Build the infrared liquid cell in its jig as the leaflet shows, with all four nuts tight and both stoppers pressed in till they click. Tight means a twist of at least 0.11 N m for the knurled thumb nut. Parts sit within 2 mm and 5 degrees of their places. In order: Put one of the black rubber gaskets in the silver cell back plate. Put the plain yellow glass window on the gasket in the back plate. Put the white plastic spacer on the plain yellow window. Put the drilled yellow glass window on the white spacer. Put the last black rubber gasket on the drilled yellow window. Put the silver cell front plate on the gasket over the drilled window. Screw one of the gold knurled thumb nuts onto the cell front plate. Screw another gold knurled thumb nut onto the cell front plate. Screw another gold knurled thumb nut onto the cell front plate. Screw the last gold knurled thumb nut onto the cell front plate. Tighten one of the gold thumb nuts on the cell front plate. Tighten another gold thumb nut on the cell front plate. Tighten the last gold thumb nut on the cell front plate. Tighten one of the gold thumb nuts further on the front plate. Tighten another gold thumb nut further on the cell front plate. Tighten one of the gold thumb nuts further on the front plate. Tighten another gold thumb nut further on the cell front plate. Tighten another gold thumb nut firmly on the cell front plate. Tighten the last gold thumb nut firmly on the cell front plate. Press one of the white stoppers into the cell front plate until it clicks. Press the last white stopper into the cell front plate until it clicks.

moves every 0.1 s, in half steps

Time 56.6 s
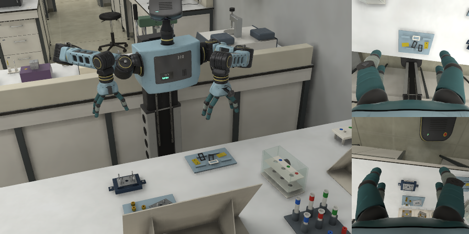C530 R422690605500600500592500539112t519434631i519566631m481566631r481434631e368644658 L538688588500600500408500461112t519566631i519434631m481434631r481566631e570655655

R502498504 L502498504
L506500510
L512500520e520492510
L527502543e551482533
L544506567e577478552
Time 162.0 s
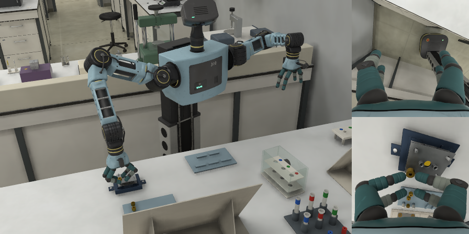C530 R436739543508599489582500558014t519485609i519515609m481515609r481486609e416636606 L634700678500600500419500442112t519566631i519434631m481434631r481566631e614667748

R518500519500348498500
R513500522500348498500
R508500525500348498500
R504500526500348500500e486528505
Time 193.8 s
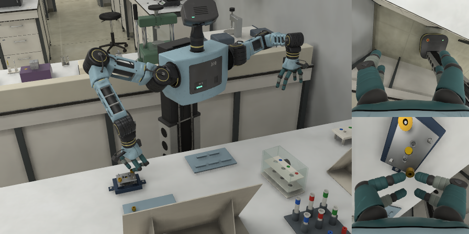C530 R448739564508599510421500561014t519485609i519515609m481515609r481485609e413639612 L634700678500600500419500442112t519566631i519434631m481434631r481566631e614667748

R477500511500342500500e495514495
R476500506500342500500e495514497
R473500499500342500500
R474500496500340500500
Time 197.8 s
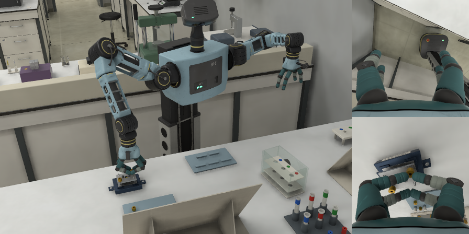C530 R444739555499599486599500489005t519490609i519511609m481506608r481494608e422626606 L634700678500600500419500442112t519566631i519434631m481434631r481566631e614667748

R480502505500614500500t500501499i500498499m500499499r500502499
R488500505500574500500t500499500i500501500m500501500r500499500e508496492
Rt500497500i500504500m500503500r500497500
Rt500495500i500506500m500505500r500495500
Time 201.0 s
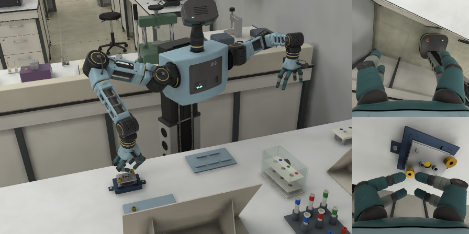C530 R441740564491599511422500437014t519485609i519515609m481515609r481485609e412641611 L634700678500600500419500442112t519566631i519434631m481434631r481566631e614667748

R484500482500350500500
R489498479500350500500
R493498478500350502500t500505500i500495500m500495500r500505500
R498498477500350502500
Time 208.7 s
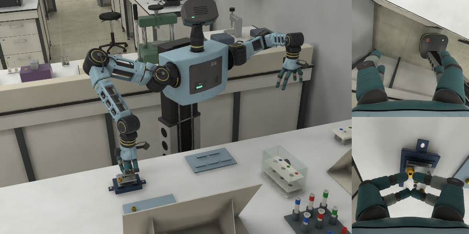C530 R440739558488599495536500407006t519489609i519511609m481507608r481494608e412640612 L634700678500600500419500442112t519566631i519434631m481434631r481566631e614667748

R498500526500648500500t500503498m500497498r500503498
R504500526500656500500t500504498i500494497m500496498r500503498e498508493
R508500525502656500500i500493496r500504497e497510495
R513500522502658500500
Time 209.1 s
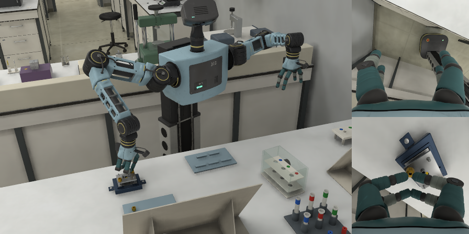C530 R440739563488599505456500410006t519489609i519511609m481506608r481494608e412641611 L634700678500600500419500442112t519566631i519434631m481434631r481566631e614667748

R518502519502658500500t500505497i500492495m500495497r500505496
R521502514500658500500t500506496i500491494m500494496r500506496
R524502510500656500500
R524502504500656498500e499500504
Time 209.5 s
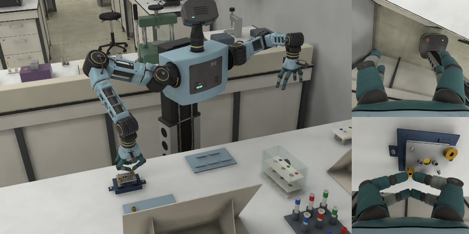C530 R443740565497599512403500475005t519489609i519511609m481506607r481494608e412641611 L634700678500600500419500442112t519566631i519434631m481434631r481566631e614667748

R525502498502658499500e499500506
R523502491502658499500e499498506
R522502487502658499500e503490503
R517502482500658500500e502488507
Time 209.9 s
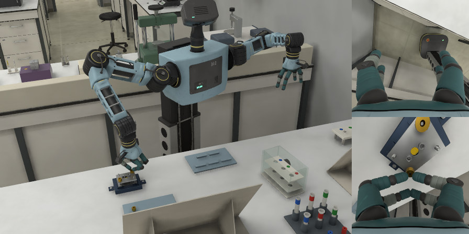C530 R448739565508599511418500557005t519489609i519511609m481506607r481494608e412640612 L634700678500600500419500442112t519566631i519434631m481434631r481566631e614667748

R514502479500658500500
R508502477500658500500
R502502474500658498500
R496502474500658498500
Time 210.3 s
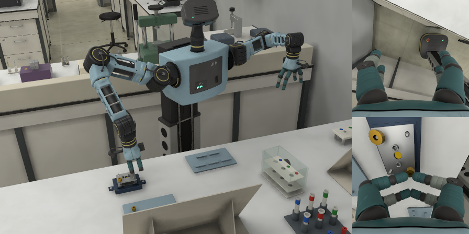C530 R450740561513599501490500599005t519489609i519511609m481506607r481494608e413637612 L634700678500600500419500442112t519566631i519434631m481434631r481566631e614667748

R492502475500656498500e517472492
R487502478500656498500e519470488
R482502481500656498500e522468485
R477502486500658500500e528466480
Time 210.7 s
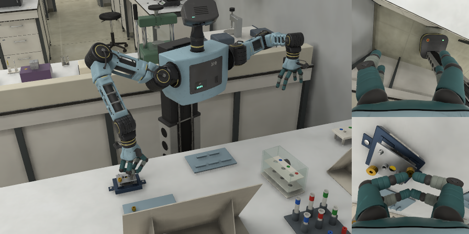C530 R448740557510599491569500573005t519489609i519511609m481506607r481494608e416632610 L634700678500600500419500442112t519566631i519434631m481434631r481566631e614667748

R474502489500658500500e528466478
R472502495500658500500e529470476
R473502499498650500500t500504497i500493496m500496497r500504497e524476479
R479502503498614500500t500501499i500498499m500499499r500501499
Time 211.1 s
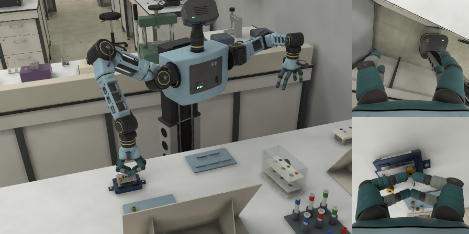C530 R444740555500599487600499495005t519489609i519511609m481506607r481494608e421628607 L634700678500600500419500442112t519566631i519434631m481434631r481566631e614667748

R486502505498572501500t500499500i500501500m500501500r500499500
R493500504500536500500t500497500i500504500m500503500r500497500
Rt500495500i500505500m500505500r500495500
R498500501
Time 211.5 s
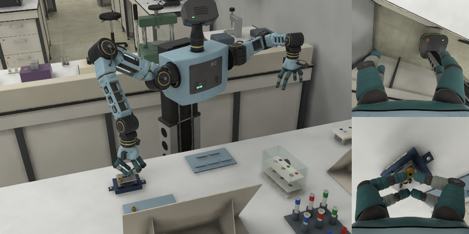C530 R443740555496599487593499464011t519487609i519513609m481508608r481491608e422627606 L634700678500600500419500442112t519566631i519434631m481434631r481566631e614667748

Rt500498500i500502500m500506500r500494500
Rm500504501r500496501
R500500500m500504501r500497501
R502500500500492502500m500502501r500498501
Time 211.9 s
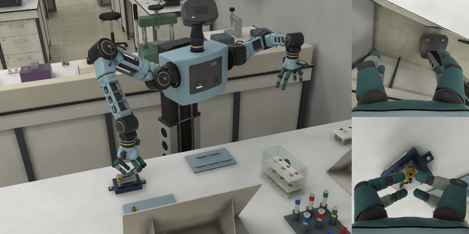C530 R443740555496599487593499464015t519485609i519515609m481514608r481486609e422627606 L634700678500600500419500442112t519566631i519434631m481434631r481566631e614667748

R508500500500450502500
R515500498500404502500
R520500501500366502500
R524500504500348500500
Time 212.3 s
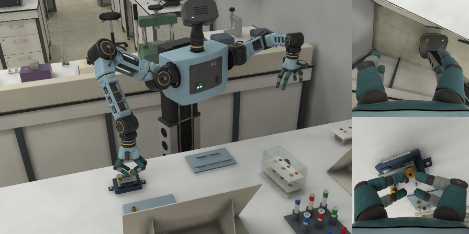C530 R445740555500599486600500503015t519485609i519515609m481515609r481485609e421628607 L634700678500600500419500442112t519566631i519434631m481434631r481566631e614667748

R522500510500342500500
R521500514500340500500
R518500519500340500500e470538521
R515500522500338500500e473538516
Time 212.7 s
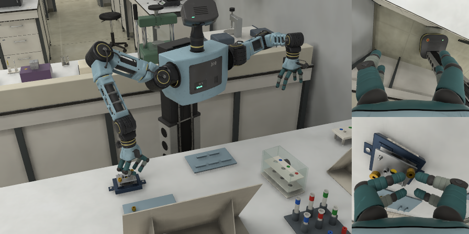C530 R448740557510599491563501578015t519485609i519515609m481515609r481485609e417632610 L634700678500600500419500442112t519566631i519434631m481434631r481566631e614667748

R510500525500338500500e476536514
R504500526500338500500e482532508
R498500526500338500500e484528504
R492500525502338500500e488524499
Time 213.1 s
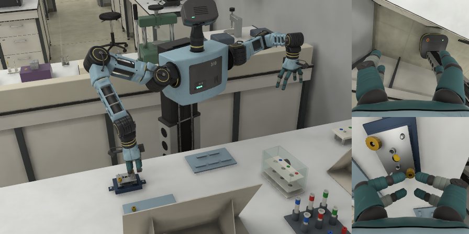C530 R449740561513599502480501598015t519485609i519515609m481515609r481485609e413637612 L634700678500600500419500442112t519566631i519434631m481434631r481566631e614667748

R486500523502338500500
R482500520502338500500
R477498517502340500500
R475498510502340500500t500505500i500495500m500495500r500505500
